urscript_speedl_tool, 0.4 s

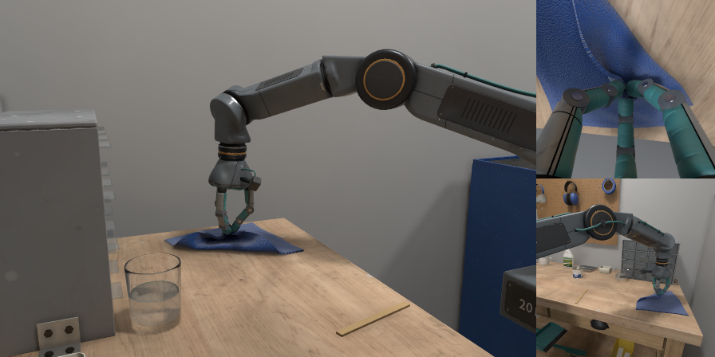R -87 294 940, -7 100 2, -99 -6 -10, 4, tips 0 -9 147, 8 4 147, -10 6 146. Camera 339, 0 20 98, 100 1 0

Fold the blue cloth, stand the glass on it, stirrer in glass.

speedl(in_tool([-0.059, -0.093, -0.012, 0.11, 0.02, 1.21]), a=5)
rq_move(209)
set_thumb([0.000, 0.000, 0.000])
set_index([0.000, 0.000, 0.000])
set_middle([0.000, 0.000, 0.000])
